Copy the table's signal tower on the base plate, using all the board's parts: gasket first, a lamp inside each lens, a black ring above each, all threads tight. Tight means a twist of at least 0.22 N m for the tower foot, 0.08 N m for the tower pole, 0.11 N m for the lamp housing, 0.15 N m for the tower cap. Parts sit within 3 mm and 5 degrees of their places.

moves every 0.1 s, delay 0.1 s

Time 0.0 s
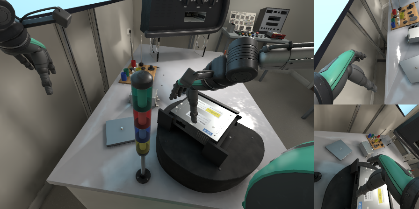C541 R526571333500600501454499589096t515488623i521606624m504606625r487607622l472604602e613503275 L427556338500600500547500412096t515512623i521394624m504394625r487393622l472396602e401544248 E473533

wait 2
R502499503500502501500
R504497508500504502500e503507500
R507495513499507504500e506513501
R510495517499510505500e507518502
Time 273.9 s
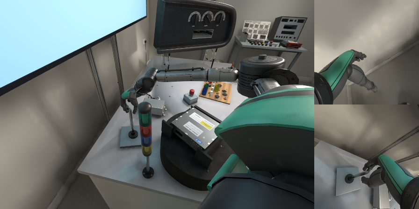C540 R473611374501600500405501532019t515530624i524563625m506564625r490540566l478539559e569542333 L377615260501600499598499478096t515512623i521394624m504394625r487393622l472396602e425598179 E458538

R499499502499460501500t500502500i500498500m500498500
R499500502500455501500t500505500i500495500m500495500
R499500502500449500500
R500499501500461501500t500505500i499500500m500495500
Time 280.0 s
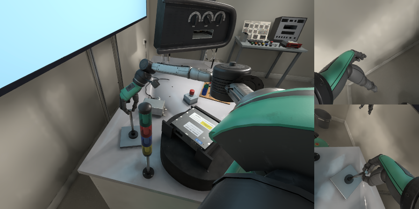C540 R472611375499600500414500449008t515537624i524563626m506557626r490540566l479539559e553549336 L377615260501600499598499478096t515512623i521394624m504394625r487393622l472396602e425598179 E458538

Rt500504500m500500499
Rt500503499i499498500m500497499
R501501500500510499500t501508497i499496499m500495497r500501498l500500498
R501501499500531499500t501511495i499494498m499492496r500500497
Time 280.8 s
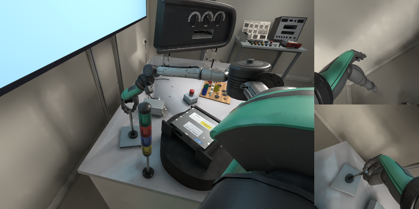C540 R472611375501600500400501506001t514541623i524562625m506552624r490540562l479539556e567544334 L377615260501600499598499478096t515512623i521394624m504394625r487393622l472396602e425598179 E458538

R498499498501539500500r500500497l500500498
R498500498500539500500i498493498l500500498
R498500498500540500500t503511496i498493498m500498500r500501497l500501498
R497500499501544500500
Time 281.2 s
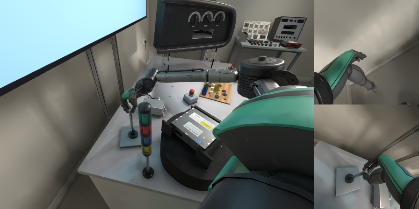C540 R473611374500600499418501557001t514541624i524562625m506552624r490540559l479540553e570543333 L377615260501600499598499478096t515512623i521394624m504394625r487393622l472396602e425598179 E458538

R497500499501548499500
R497500500501553499500m500499499r499501499l500501499
R496500500501558499500e458508511
R496500501501560499500
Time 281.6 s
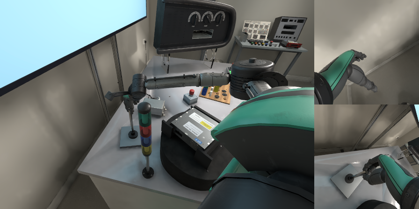C540 R472611373500600499474501596001t513540624i524561625m506551624r490541557l478541552e559546336 L377615260501600499598499478096t515512623i521394624m504394625r487393622l472396602e425598180 E458538

R496499502501561499500t505513495r500502499l500500499
R497499502500561499500
R497499502500561498500t505511496i499495498m500500501e442511498
R498500502500544498500t502505498i500498499m501500500r500499500
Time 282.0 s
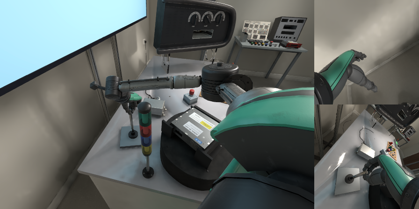C540 R471611373499600499555501584001t513540624i524561625m506551624r490543556l478542551e538551337 L377615260501600499598499478096t515512623i521394624m504394625r487393622l472396602e425598180 E458538

R499499502501521498500t500499500i500501500m500500499l500500501
Rm500501499
R500499502500501500500t500499500i500502500m500502500
Rt500498500i500502500m500504501
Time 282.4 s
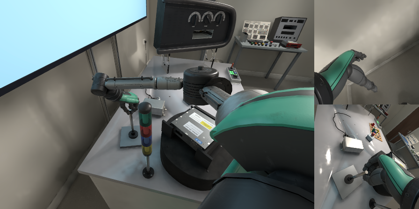C540 R471611373500600500577500564004t512537624i524562625m506551623r490542556l478541552e533552336 L377615260501600499598499478096t515512623i521394624m504394625r487393622l472396602e425598180 E458538

Rt501497500i500504500m500506501
Rt502493500m500513501r500499502l501498502
Rt502495501i500502501m501514502r500498506l501499503
Ri500499501m501512502r500499505l501499506
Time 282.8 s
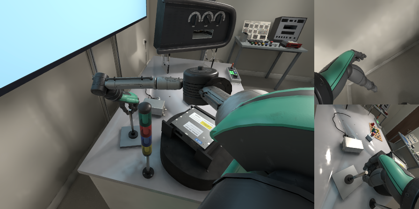C540 R471611374500600501577500564015t514532624i524566625m506560624r490541557l478540553e533552336 L377615260501600499598499478096t515512623i521394624m504394625r487393622l472396602e425598179 E458538

Rt501499500i500498500m501502501
Ri500497500m500497500r500500502l501499504
Rr500500502l500500502
Ri500499500r500500502l500500501
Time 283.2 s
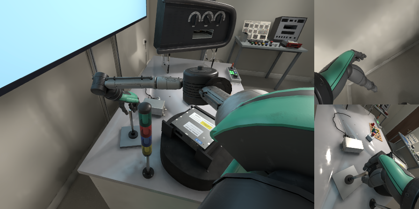C540 R471611374500600500577500564018t515531624i524564625m506564625r490540563l479539558e533552336 L377615260501600499598499478096t515512623i521394624m504394625r487393622l472396602e425598179 E458538

Rr500500502l500500501
R500500500500499500500r500500502
R500500500500483500500r500500502
R501500500499460500500
R502499500499445500500
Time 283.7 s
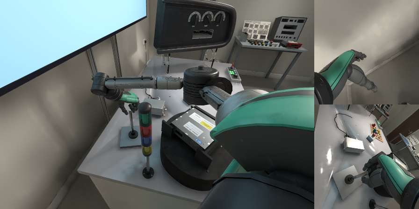C540 R471611374500600500566500575017t515531624i524563625m506563625r490540566l478539560e539551337 L377615260501600499598499478096t515512623i521394624m504394625r487393622l472396602e425598179 E458538

R503499499500440501500e556487499
R503500499500439501500
R503500499500439501500
R502500500500442501500
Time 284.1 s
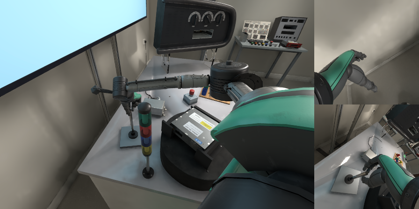C540 R472611374501600500489500599017t515531624i524563625m506563625r490540566l478539560e560546335 L377615260501600499598499478096t515512623i521394624m504394625r487393622l472396602e425598179 E458538

R501499501500446501500e533489491
R501499501499450501500
R501499502499455501500e511490497
R501499502499459502500
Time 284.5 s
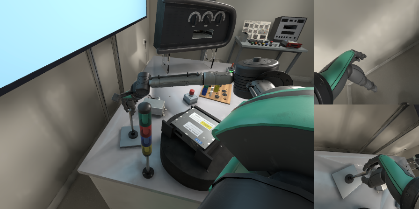C540 R472611373502600500424501565017t515531624i524563625m506563625r490540566l478539560e569542333 L377615260501600499598499478096t515512623i521394624m504394625r487393622l472396602e425598179 E458538

R501499503500461502500
R501499503500461501500
R500499502500461501500
R499499502499460501500t500502500i500497500m500497500
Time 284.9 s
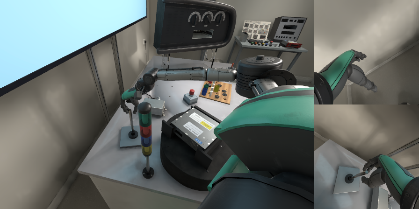C540 R473611374501600501401501516018t515531624i524563625m506563625r490540566l478539560e567543334 L377615260501600499598499478096t515512623i521394624m504394625r487393622l472396602e425598179 E458538

R500500502499453500500t500504500i500495500m500495500
R499500501499450500500i499500500
R499500500500465501500t500504500i499501499m500495500
R500500500500485501500t500504500m500495500
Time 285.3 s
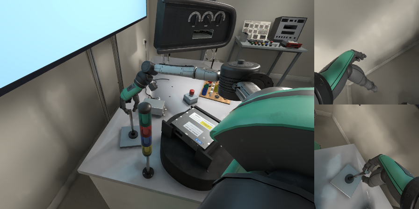C540 R472611375500600500411500454011t515534624i524562626m506559625r490540566l478539560e553548336 L377615260501600499598499478096t515512623i521394624m504394625r487393622l472396602e425598179 E458538

Rm500495500
Rt500504500i500501500m500495500
Rt500504500m500494499
R501500500500504499500t501500500m500498499
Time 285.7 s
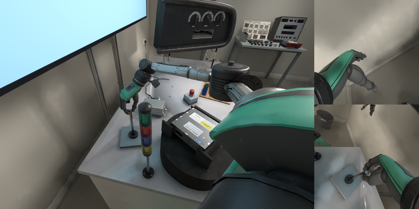C540 R472611375499600500414500449007t515538624i523564625m506555627r490540566l478539560e553548337 L377615260501600499598499478096t515512623i521394624m504394625r487393622l472396602e425598179 E458538

R501501500500523499500t501505498i500498500m500496497r500500499l500500499
R502501499501543499500t501510496i500495499m499493496r500500497l501500497
R502499498501549500500t501513495i499494498m499493496
R501498497500544501500i499494498m500496498r500500497l501501497
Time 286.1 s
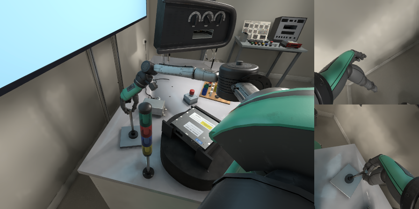C540 R473611375501600500401501485002t515540623i524563625m506551624r490540564l479539558e564546334 L377615260501600499598499478096t515512623i521394624m504394625r487393622l472396602e425598179 E458538

R499499497500541501500i499493498m500497498r500500497e519487495
R498499498501540500500m500497499l500500498
R498499497501539500500t503510497r500500497l500500498
R498499497501539501500l500500498
